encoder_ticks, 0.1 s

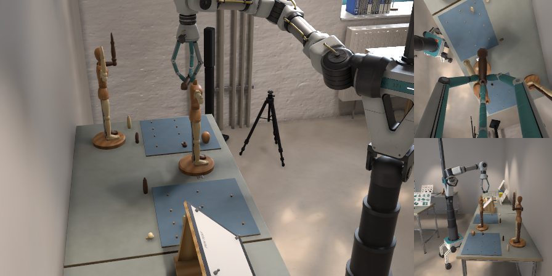R joints 61 125 -51 105 109 -100 81, 170 -716 416, 0 -1 -100, -8 -100 1, 17, tips 0 -15 199, 13 7 199, -12 7 199. Torso joints 488. Base. Camera 1435 364 1050, -69 -55 -47, -62 79 0
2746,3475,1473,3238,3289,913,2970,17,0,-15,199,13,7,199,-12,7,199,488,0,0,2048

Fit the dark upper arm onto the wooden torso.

2728,3534,1462,3183,3311,912,3125,2,0,-8,197,4,0,195,-5,3,197,488,0,0,2048
